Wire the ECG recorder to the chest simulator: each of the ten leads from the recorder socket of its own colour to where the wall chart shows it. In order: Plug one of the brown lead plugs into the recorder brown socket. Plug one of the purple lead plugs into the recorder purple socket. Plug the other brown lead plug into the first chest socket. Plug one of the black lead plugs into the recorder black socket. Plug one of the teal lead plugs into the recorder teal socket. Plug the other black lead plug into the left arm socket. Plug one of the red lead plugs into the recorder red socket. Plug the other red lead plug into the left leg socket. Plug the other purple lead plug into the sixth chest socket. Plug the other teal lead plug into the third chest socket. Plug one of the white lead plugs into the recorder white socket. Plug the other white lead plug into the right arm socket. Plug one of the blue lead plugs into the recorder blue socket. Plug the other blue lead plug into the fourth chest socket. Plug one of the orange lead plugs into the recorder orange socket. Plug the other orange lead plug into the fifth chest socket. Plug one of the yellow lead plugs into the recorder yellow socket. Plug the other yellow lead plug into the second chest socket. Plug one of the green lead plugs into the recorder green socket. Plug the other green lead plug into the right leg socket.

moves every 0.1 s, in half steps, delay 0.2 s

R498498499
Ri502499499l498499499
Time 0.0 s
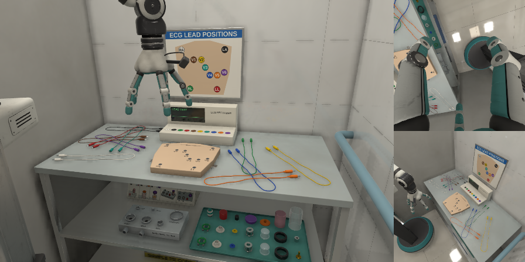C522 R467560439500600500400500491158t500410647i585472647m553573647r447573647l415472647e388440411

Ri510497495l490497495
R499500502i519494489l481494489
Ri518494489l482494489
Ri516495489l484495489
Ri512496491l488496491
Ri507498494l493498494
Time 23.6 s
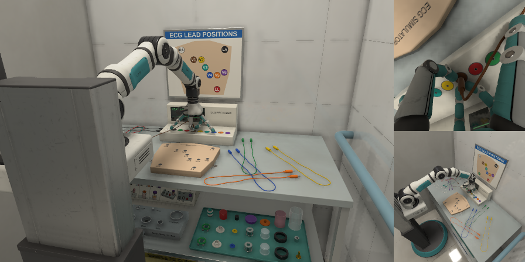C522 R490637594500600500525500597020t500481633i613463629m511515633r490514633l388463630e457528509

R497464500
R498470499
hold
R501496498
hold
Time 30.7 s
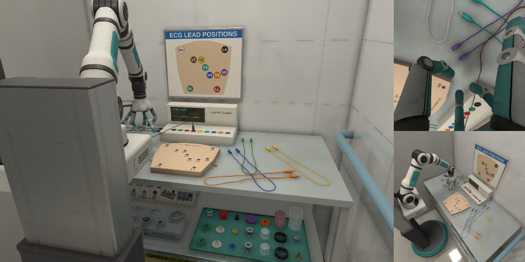C522 R428629571500600499559500580040t500472633i611464631m517523633r484522633l388464630e427499496

R501544498
R501520498
hold
hold
R489520504t500502500m499499500r501499500l499500499
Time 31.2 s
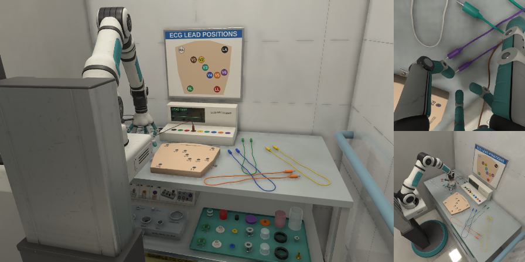C522 R428641571500600500559500580040t500472633i611464631m517523633r484522633l388464630e427504500

R480542511500502500500t500505500m497496500r503496500
R480548511t500505500
R488538508t500505500m497496500r503496500
R500524506t500504500m497496500r503496500
R508514507t500503498i500500499m498497498r502497498l499499499
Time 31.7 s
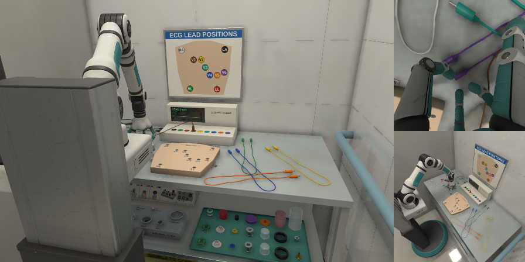C522 R424649573500600500560500580032t500477633i611464631m514520633r486519633l389464631e425511505

R509510505t500507495i498501502m495493495r505493495l501500501
R506514502t500510493i495502504m494491493r506491493l505501504
R504512498t500506497i494502505m495494496r505494496l507503506
Rt500494506i504498496m502503504r497504504l497499497
R501504496t500492508i504499497m504504505
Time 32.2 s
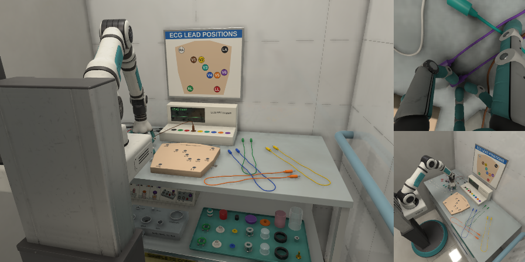C522 R425653575500600500560501580014t500486626i608465634m509513629r491513629l392465633e426514507

Rt500491508i504498496r495505505l493498494
Rt500497502i504499496r498502502
Rt500498502i503499497l499500499
Rt500502501i503499497m499498501r501498501
Rt500505500m497496500r503496500
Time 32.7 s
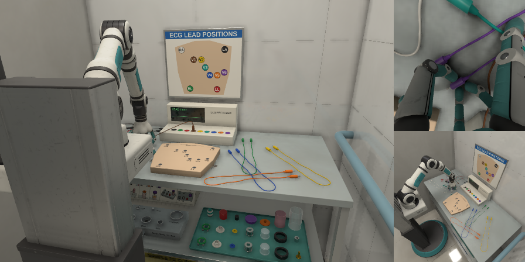C522 R425653575500600500560500580023t500480632i610464632m511515632r489516632l386463629e426514507

hold
Rt500505500m497496500r503496500
Rt500504501m497496501r503496501
Rt500499500m500500501r500501500
Rt500503497i501500499m498497497r502497497l499500499
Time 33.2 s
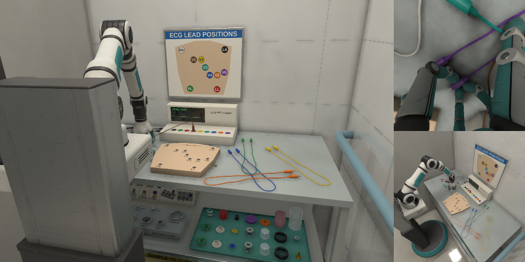C522 R425653575500600500560500580013t500486632i611464631m508512632r491512632l389464631e426514507

Rt500508493i498501502m496494493r504494493l502500502
Rt500512491i495502504m494491492r506491492l505501504
Ri493502506l507502505
Rt500510493m495492494r505492494l507502506
R503494497
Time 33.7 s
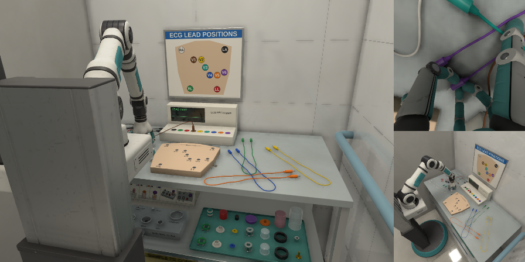C522 R425654575500600500560500580009t500487631i610465632m507510631r493511631l391465633e426514507

R503482497i492502506l506502505
R500462497i493502506l506502505
R500432497l505502504
R500408503503498500500
R502392513504496501500
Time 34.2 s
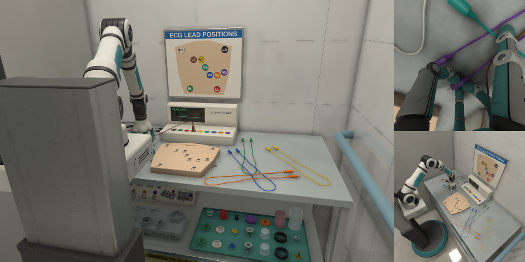C522 R425648575500600500560500580009t500487631i602467639m507510631r493511631l398467638e426509504

R507392532507492501500
R513406559514484502500
R517430578520478504500
R523452593525476505500
R525468600526476507500
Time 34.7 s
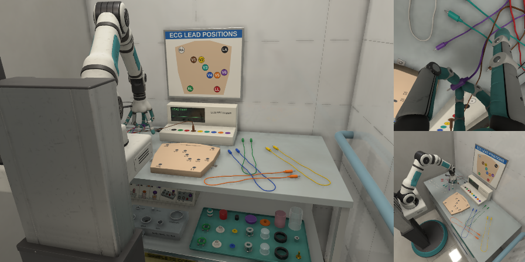C522 R426622584499600509553493585009t500487631i599468641m507510631r493511631l400468640e428500497

R523472599525474508500
R522470598526476509500
R523470599525476511500
R524472597525478511500
R528478593522480511500
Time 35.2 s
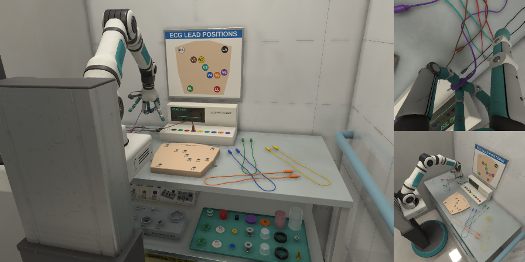C522 R431614612487595529534477591009t500487631i599468641m507510631r493511631l400468640e433509504

R533484576518484510500
R536496550512490508500
R536502526
hold
R506498500
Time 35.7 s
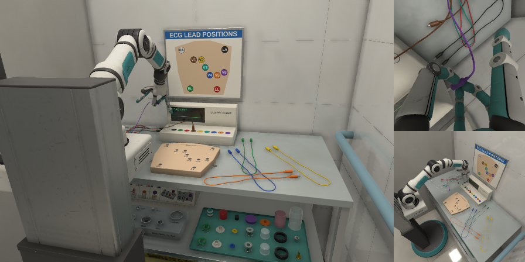C522 R439610632475589539523466591009t500487631i599468641m507510631r493511631l400468640e440524512

hold
hold
hold
hold
hold
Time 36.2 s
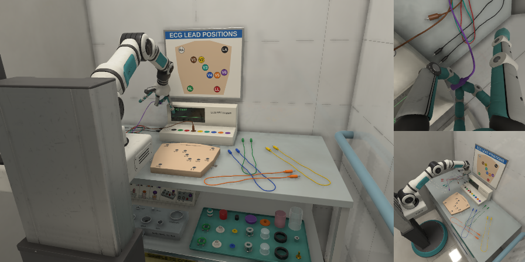C522 R440610633475588540523466591009t500487631i599468641m507510631r493511631l400468640e440525512

hold
Rt500510492i504499497r497504499l496499497
Rr496505503
Rr495506505
Rt500509493r498500503l496498497
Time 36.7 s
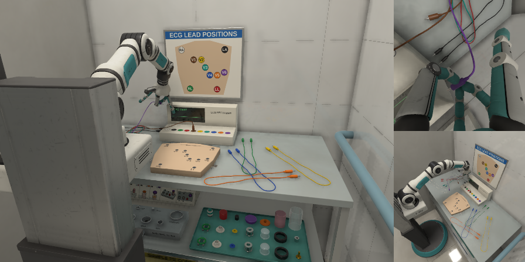C522 R440610633475588540523466591010t500488631i599468641m506511631r492512631l399468640e440525512

Rm497490493r501496501
Rt500507494r502497501
Rr503496501l496499497
hold
hold
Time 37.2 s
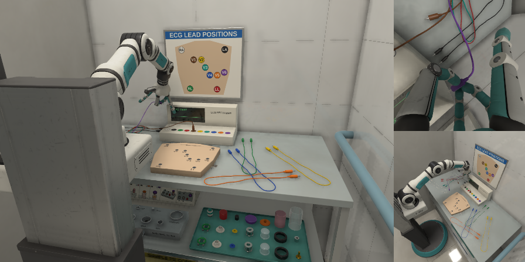C522 R440610633475588540523466591011t500489630i599468640m506512631r490514636l396466637e440525512

hold
R511502491
R519504484
R522500484500502497500
R516494487500502494500
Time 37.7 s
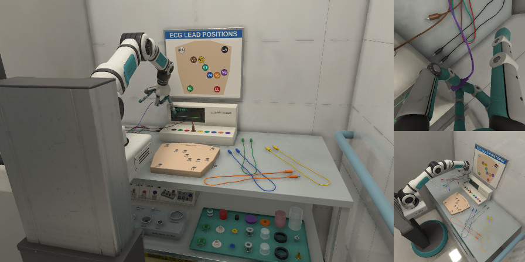C522 R442611632475588539523466591011t500489630i599468640m506511631r491513637l393466635e441524511

R509492489498504490500
R508492491496504489500
R508488491495504488500
R509486492496506486500
R509488492498506487500
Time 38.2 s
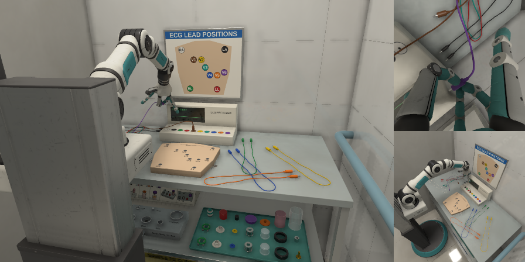C522 R444610630482591538523466591011t500489630i599468640m506511631r492514637l393466635e440521510

R511490494498506487500
R512490495496504486500
R511492494496504486500
R511492494498506487500
R514492493498506487500
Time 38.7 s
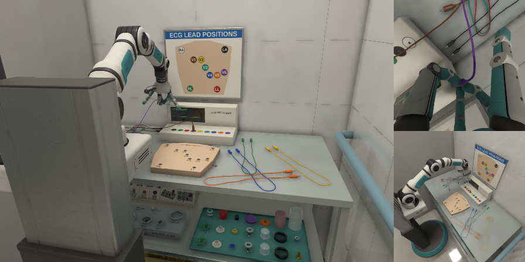C522 R447608629495593536523466591011t500488631i600468640m507511631r492514637l393466635e437519509

R515494495496504489500
R515494495496504489500i504498497r497504504l496499497
R518496494498504490500
R518494492
R508490481i504499497r498503503l496499497
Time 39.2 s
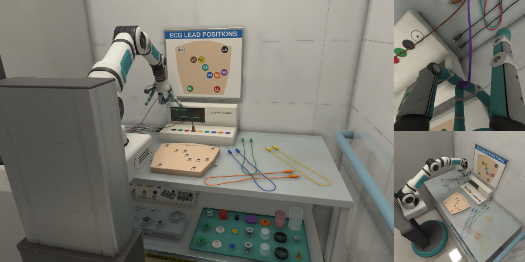C522 R451607628507594534523466591012t500488631i601467639m508511632r491513638l392465634e436519510

R495484469i504499497m494490491l496498497
R490482441497500500500i504499497
R493484413495500503500
R501492388492500506500
R512500373489500506500
